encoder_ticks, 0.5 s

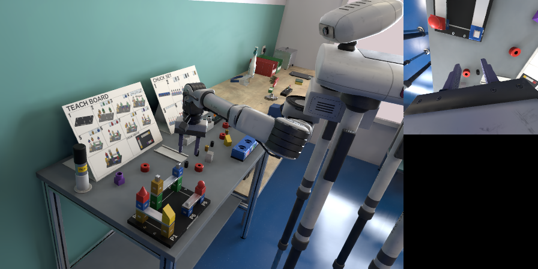R joints -90 107 82 123 71 87 40, 592 170 1039, 0 1 -100, 96 28 0, 46. Torso joints 677. Base. Camera 292 1009 1579, 26 -85 -47, -93 -35 12
1023,3268,2979,3452,2861,3042,2501,46,677,0,0,2048

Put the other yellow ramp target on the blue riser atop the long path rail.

1254,3282,2994,3514,2865,2998,2055,46,678,0,0,2048
